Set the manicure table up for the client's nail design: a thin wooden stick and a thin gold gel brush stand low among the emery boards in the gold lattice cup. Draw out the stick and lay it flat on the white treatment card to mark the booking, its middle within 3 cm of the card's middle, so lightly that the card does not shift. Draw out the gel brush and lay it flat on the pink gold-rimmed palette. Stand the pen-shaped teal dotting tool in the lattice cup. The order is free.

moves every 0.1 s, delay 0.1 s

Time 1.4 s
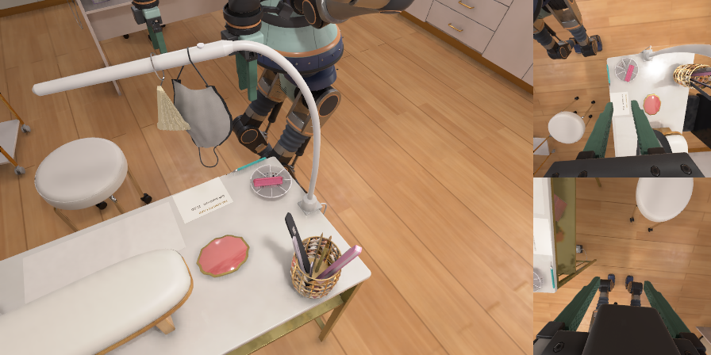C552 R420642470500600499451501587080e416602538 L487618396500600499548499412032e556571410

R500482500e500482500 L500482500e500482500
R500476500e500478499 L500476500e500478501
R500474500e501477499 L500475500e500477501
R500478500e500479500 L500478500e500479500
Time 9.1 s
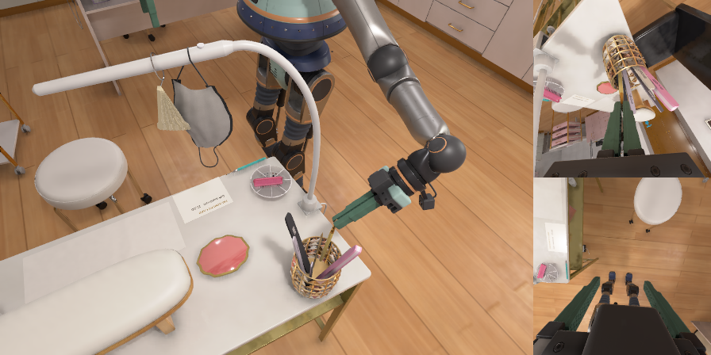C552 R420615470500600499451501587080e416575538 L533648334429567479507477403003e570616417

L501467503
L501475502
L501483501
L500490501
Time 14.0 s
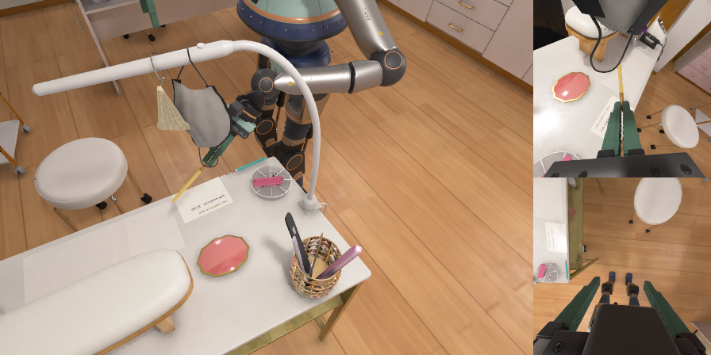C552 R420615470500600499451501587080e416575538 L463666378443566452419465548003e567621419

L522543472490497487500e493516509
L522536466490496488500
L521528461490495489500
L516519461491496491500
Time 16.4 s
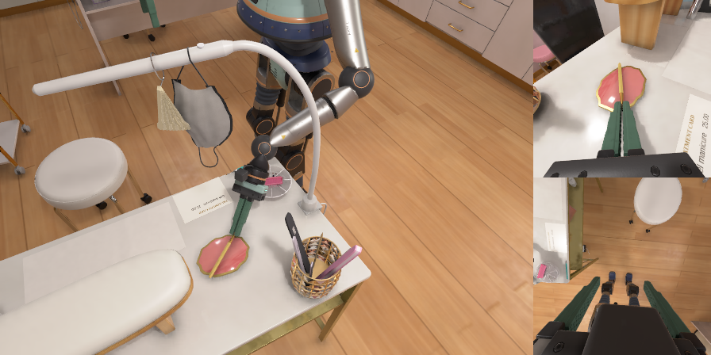C552 R420615470500600499451501587080e416575538 L477698351467564431410500543003e554632424

hold
hold
hold
hold
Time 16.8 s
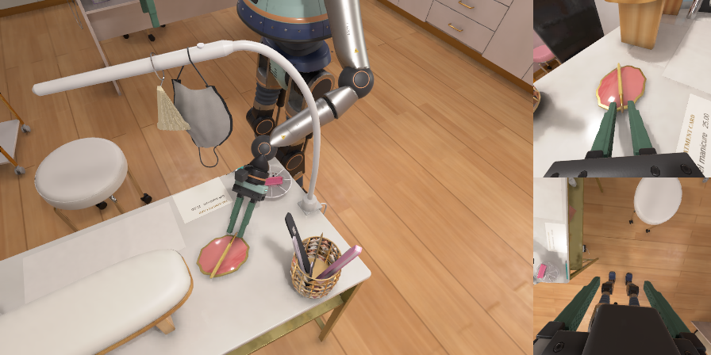C552 R420615470500600499451501587080e416575538 L477698351467564431410500543020e554632424

hold
L500496502
L500491503500500501500
L503486505
L506483508501498501512e513495501
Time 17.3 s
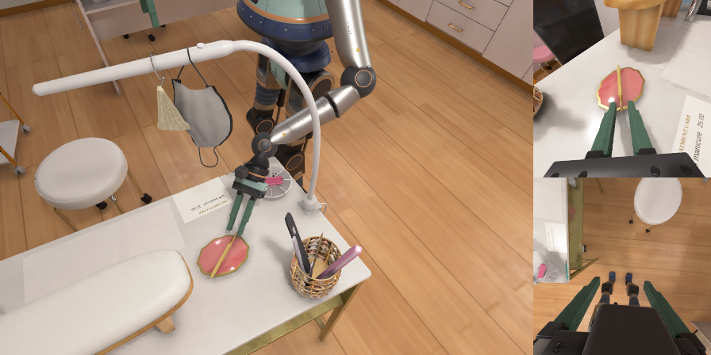C552 R420615470500600499451501587080e416575538 L478694352467564431410499543020e557631423

L512483515503493503500
L519485523506489505500
L524487526507486506500
L526490526508485506500
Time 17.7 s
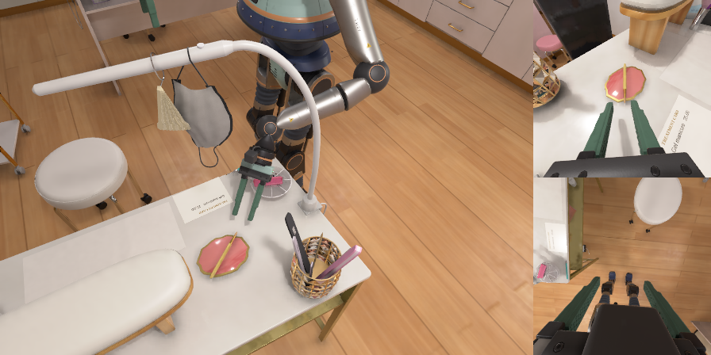C552 R420615470500600499451501587080e416575538 L485688361472567431405490529032e566629426

L528493527509485506500
L529493527509485505500e521499515
L529494528509485505500
L529495527510485505500
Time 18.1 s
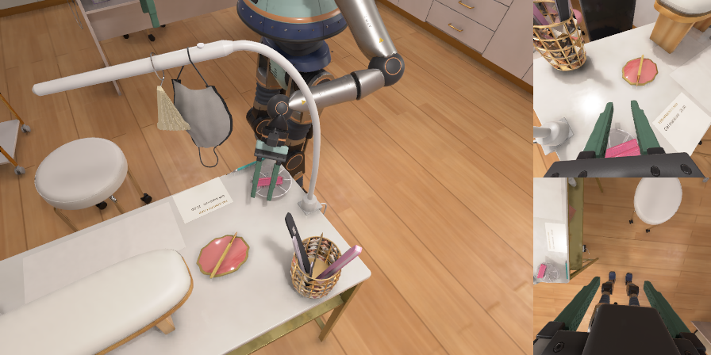C552 R420615470500600499451501587080e416575538 L497684374481574436402479505032e576628432

L529496526510485505500
L529497526510485505500
L530499524510485505500e518498523
L530501521511485504500e517498523
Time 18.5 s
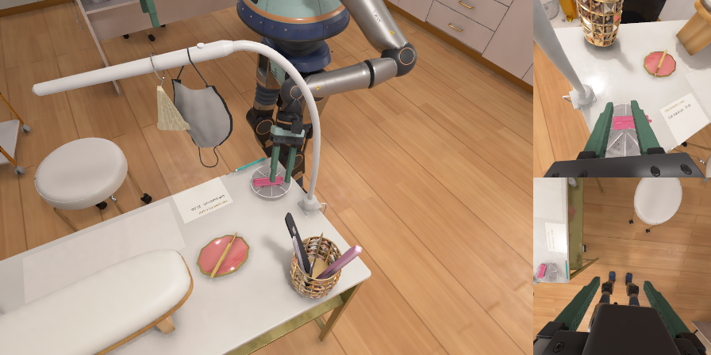C552 R420614470500600499451501587080e416575538 L510683385488582444406472480032e584626441

R500500500 L531503516511485504500e515496521
L530504510511486505500e514495518
L530504505511486505500e512495516
L530505500511486505500
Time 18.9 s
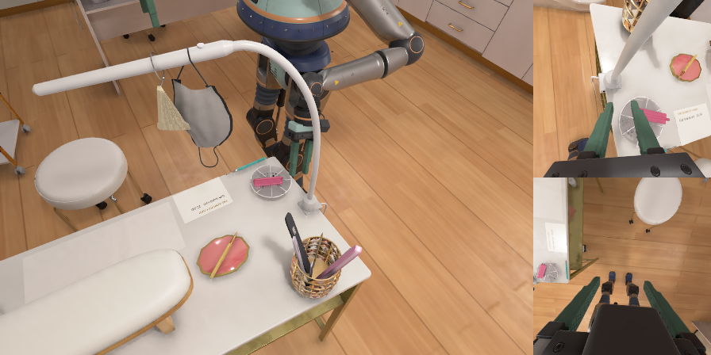C552 R420615470500600499451501587080e416575538 L523684390492590457415471455032e591624450

L530505496510486505500
L529505493510486506500
L527503489509486507500
L524502484509487508500
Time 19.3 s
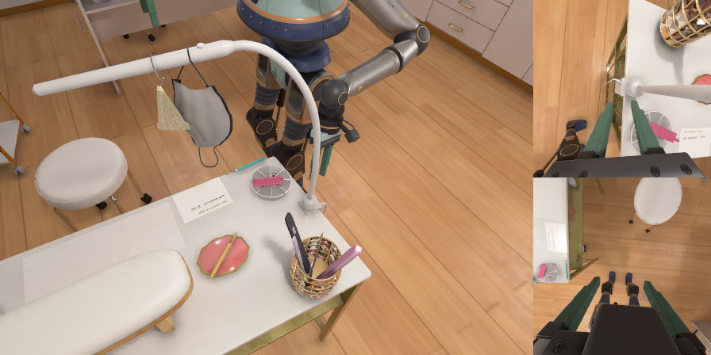C552 R420614470500600499451501587080e416575538 L536686387491595469430472434032e594621454

L518499478509488509500
L511495471508488510500
L503492466508488511500
L497488463508489512500
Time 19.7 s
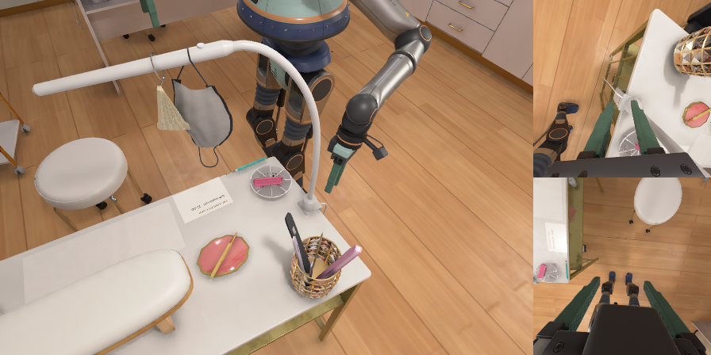C552 R420614470500600499451501587080e416575538 L541684375480596480448472419032e592621447

L493484462507490513500
L491482462507490513500
L491480463507490514500
L490478463506491514500
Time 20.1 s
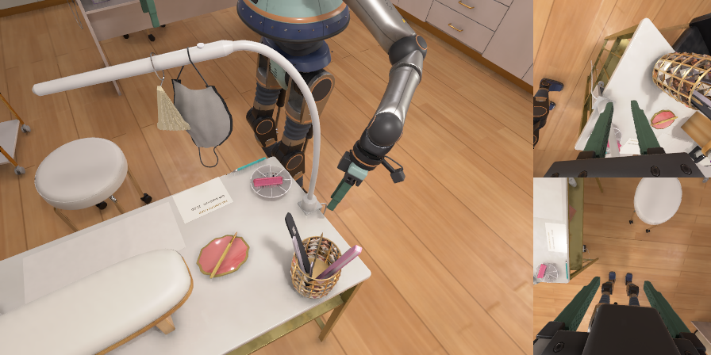C552 R420615470500600499451501587080e416575538 L537675356460591487470473408032e584621434

L491477465506491514500
L491476467506491514500
L492476469505491515500
L492476471505491515500
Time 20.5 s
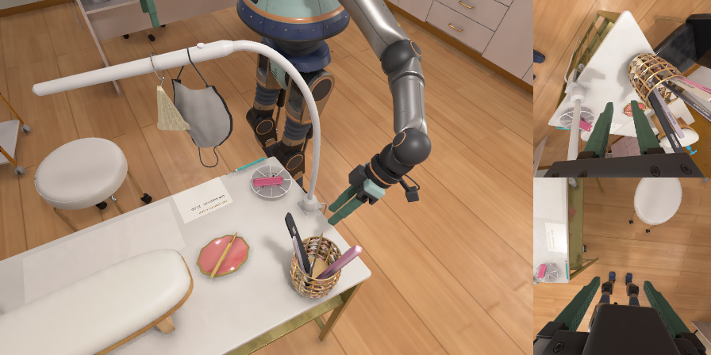C552 R420614470500600499451501587080e416575538 L534665344444582488486476404032e576617422

L494480477504493512500
L496484483503495509500
L498491491501497505500
hold
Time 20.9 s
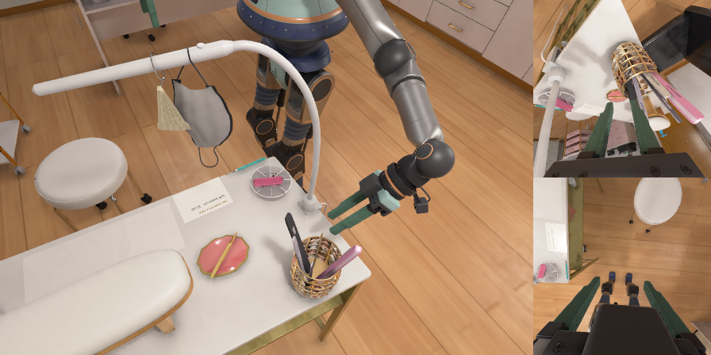C552 R420615470500600499451501587080e416575538 L532658336434574487497480402032e570613416

L500500500500499500500
hold
hold
L499503499500500500481
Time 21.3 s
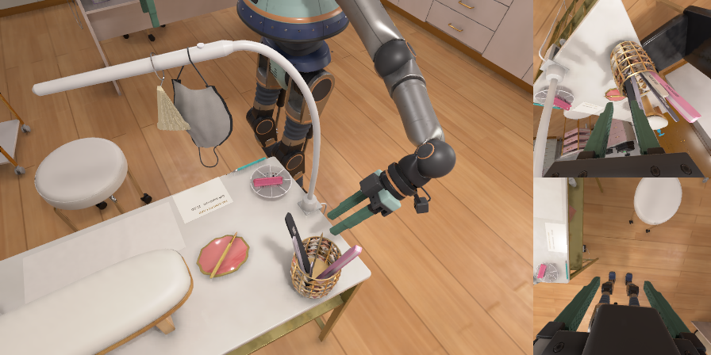C552 R420615470500600499451501587080e416575538 L532658336434574486498480402032e571613416

L498506498
L497509497
L496510498
L496510498
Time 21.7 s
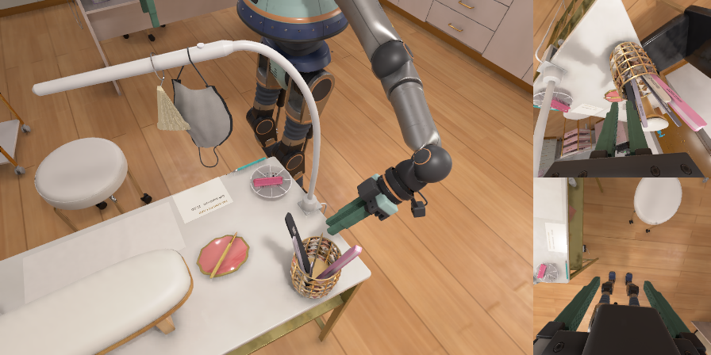C552 R420615470500600499451501587080e416575538 L531662335434574486498480402013e568613415

L496511498
L496511498
L496510498500500499500
L497508498
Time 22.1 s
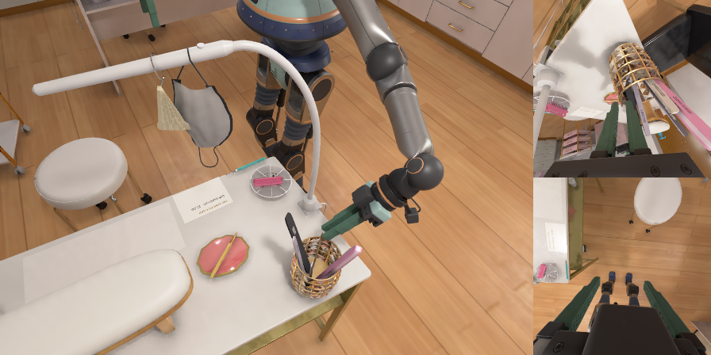C552 R420614470500600499451501587080e416575538 L529667334434574486498480402013e565614413

L498506499
hold
L499501500
L500500500500500500487
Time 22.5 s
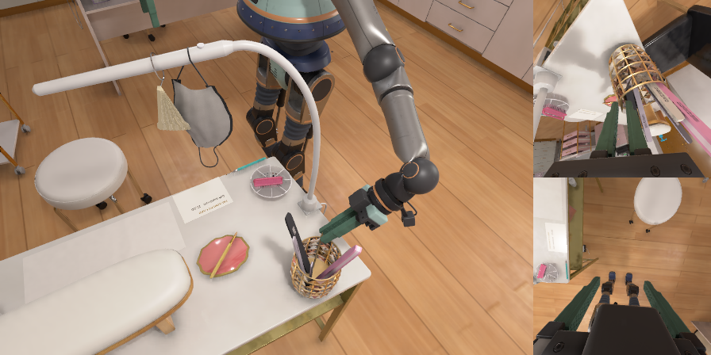C552 R420614470500600499451501587080e416575538 L528668334434574486498480402013e564614413

L500500500
L500500500
hold
hold
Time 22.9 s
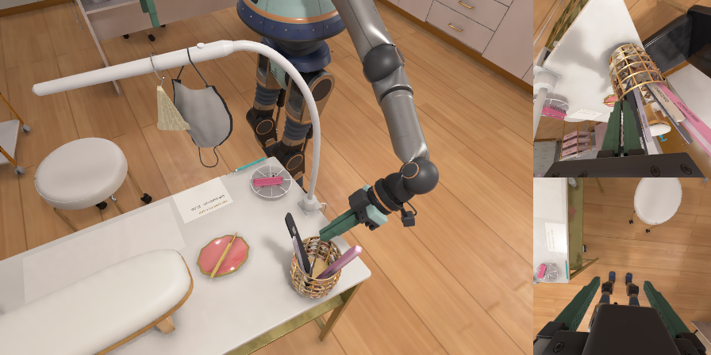C552 R420614470500600499451501587080e416575538 L528668334434574486498480402003e564614413

L500497500
L500492500
L500485501
L500479501
L500472501
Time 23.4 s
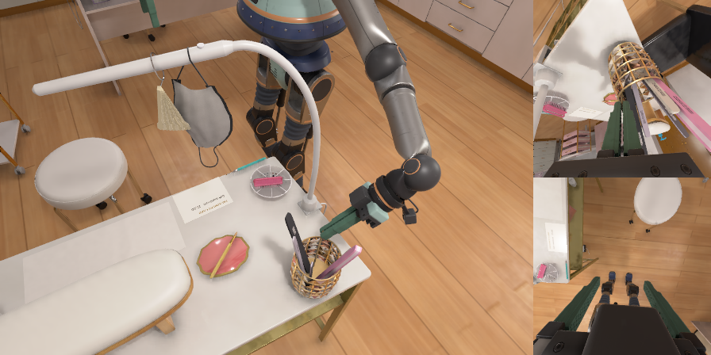C552 R420615470500600499451501587080e416575538 L528663334435574486497480402003e567613414

L500466501
L501463502
L500462502
L500464501
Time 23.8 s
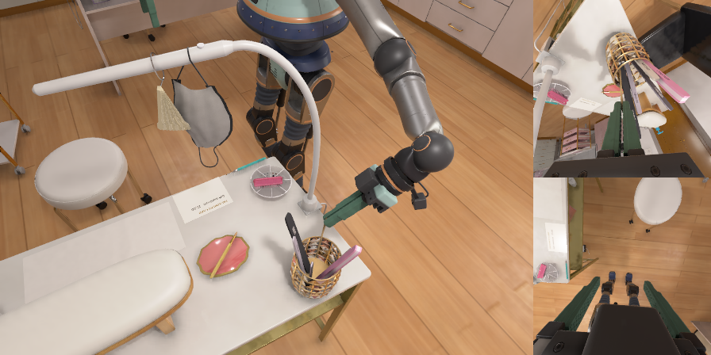C552 R420614470500600499451501587080e416575538 L528648335435574486498480402003e571610414

L500470501
L500478501
L500486501
L500494500
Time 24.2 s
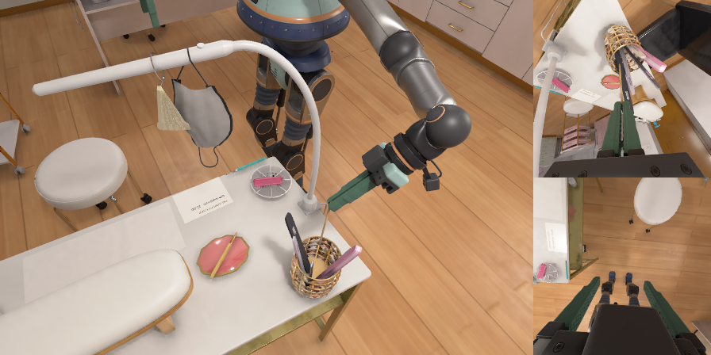C552 R420614470500600499451501587080e416575538 L528636335435574487497480402003e572607414

L500498500
hold
hold
L493493493496502501500
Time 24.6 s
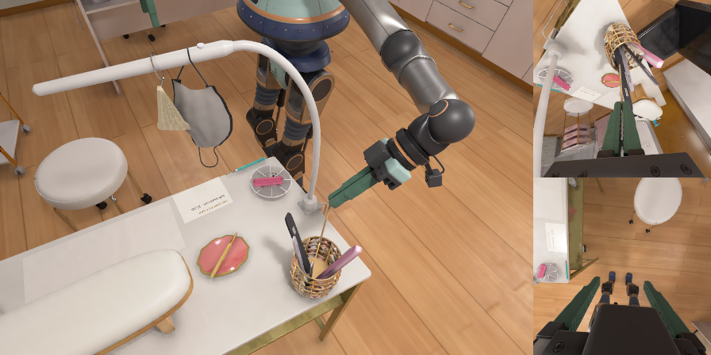C552 R420614470500600499451501587080e416575538 L528635335435574487497480402003e572606413

L484485487491504502500
L474479483487506502500
L466475483484508503500e493490493
L460472488484509504500
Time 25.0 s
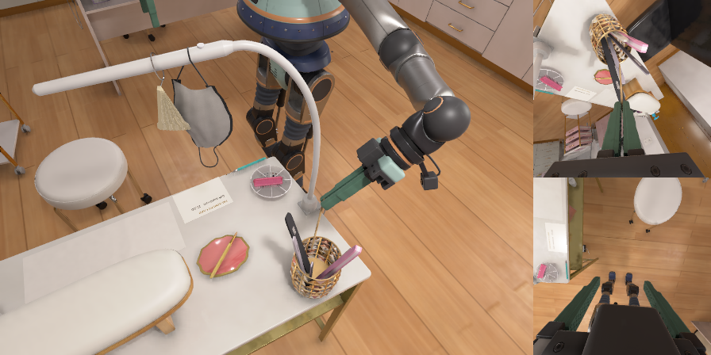C552 R420615470500600499451501587080e416575538 L518627329431569480489463408003e569602410

L455472494484510504500
L453471499485511504500
L454470504486511504500
L455466508485512503500
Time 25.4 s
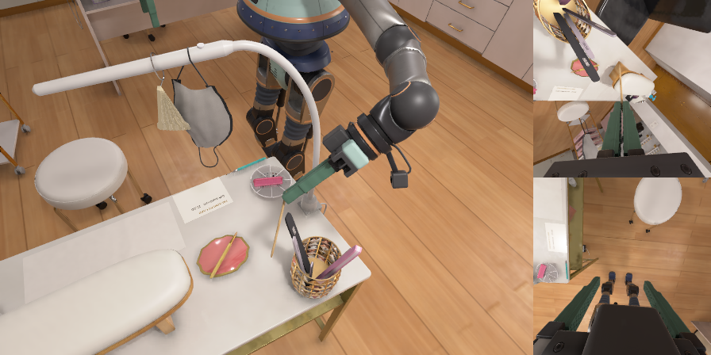C552 R420615470500600499451501587080e416575538 L500616328425562477479445419003e565600407

L457464512485512502500e495488495
L461462515486511502500e497485495
L464460518486511502500
L468460520486510502500
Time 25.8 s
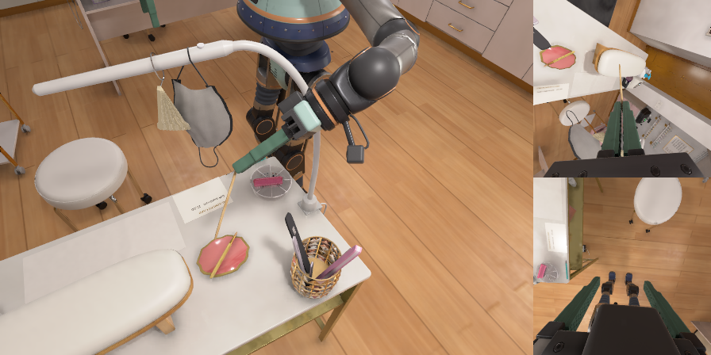C552 R420614470500600499451501587080e416575538 L482600333419555478468428438003e563594405

L471458523485510501500
L474458526484510501500
L477459529484510501500e500487498
L479461533484509501500e502487499
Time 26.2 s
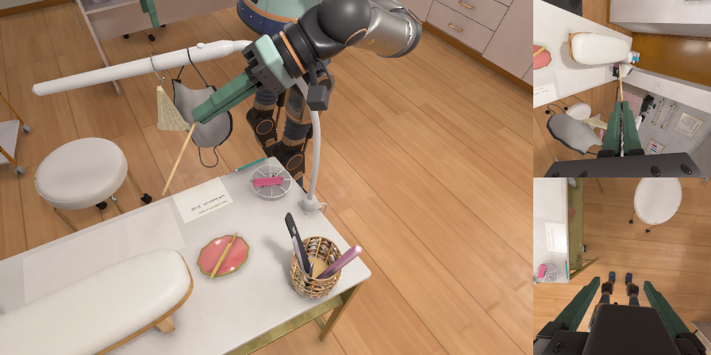C552 R420615470500600499451501587080e416575538 L469580346415548478461415465003e562588403

L479464536484509500500e500491499
L478470540484509500500
L478477543484510499500
L476488545484510498500
